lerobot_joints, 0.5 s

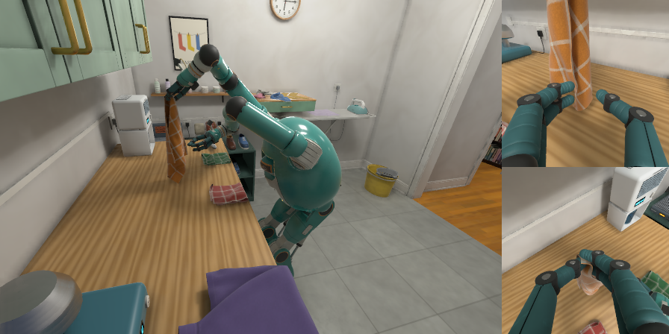R joints 163 31 -88 61 -97 108 0, 578 -24 1272, 65 -38 -66, -57 -82 -9, 0, tips 0 -5 146, 12 0 146, -12 5 147. L joints 154 12 -101 99 -115 109 42, 504 -86 1038, 91 33 -26, 35 -94 0, 31, tips 0 25 146, 12 -24 146, -12 -24 147. Torso joints 373. Base. Camera 553 959 1433, -28 -85 -44, -95 30 3
{"right_j1.pos": 163.2, "right_j2.pos": 31.2, "right_j3.pos": -88.0, "right_j4.pos": 60.5, "right_j5.pos": -97.2, "right_j6.pos": 107.9, "right_j7.pos": -0.5, "right_grip.pos": 0, "right_thumb_x.pos": 0.0, "right_thumb_y.pos": -4.7, "right_thumb_z.pos": 145.8, "right_index_x.pos": 11.5, "right_index_y.pos": -0.2, "right_index_z.pos": 146.2, "right_middle_x.pos": -11.5, "right_middle_y.pos": 4.9, "right_middle_z.pos": 146.5, "left_j1.pos": 153.8, "left_j2.pos": 12.2, "left_j3.pos": -101.0, "left_j4.pos": 99.4, "left_j5.pos": -115.0, "left_j6.pos": 109.1, "left_j7.pos": 42.5, "left_grip.pos": 25, "left_thumb_x.pos": 0.0, "left_thumb_y.pos": 24.6, "left_thumb_z.pos": 145.6, "left_index_x.pos": 11.5, "left_index_y.pos": -23.7, "left_index_z.pos": 146.3, "left_middle_x.pos": -11.5, "left_middle_y.pos": -23.9, "left_middle_z.pos": 147.0, "t1.pos": 372.9, "forward.pos": 0.0, "left.pos": 0.0, "turn_left.pos": 0.0}

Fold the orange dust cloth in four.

{"right_j1.pos": 163.2, "right_j2.pos": 31.2, "right_j3.pos": -88.0, "right_j4.pos": 60.5, "right_j5.pos": -97.2, "right_j6.pos": 107.9, "right_j7.pos": -0.4, "right_grip.pos": 0, "right_thumb_x.pos": 0.0, "right_thumb_y.pos": 15.3, "right_thumb_z.pos": 134.4, "right_index_x.pos": 11.5, "right_index_y.pos": -14.1, "right_index_z.pos": 138.6, "right_middle_x.pos": -11.5, "right_middle_y.pos": -9.4, "right_middle_z.pos": 139.1, "left_j1.pos": 153.3, "left_j2.pos": 14.8, "left_j3.pos": -102.0, "left_j4.pos": 102.2, "left_j5.pos": -115.9, "left_j6.pos": 108.5, "left_j7.pos": 43.2, "left_grip.pos": 25, "left_thumb_x.pos": 0.0, "left_thumb_y.pos": 24.5, "left_thumb_z.pos": 145.7, "left_index_x.pos": 11.5, "left_index_y.pos": -23.8, "left_index_z.pos": 146.2, "left_middle_x.pos": -11.5, "left_middle_y.pos": -23.8, "left_middle_z.pos": 147.0, "t1.pos": 372.9, "forward.pos": 0.0, "left.pos": -0.2, "turn_left.pos": 0.0}
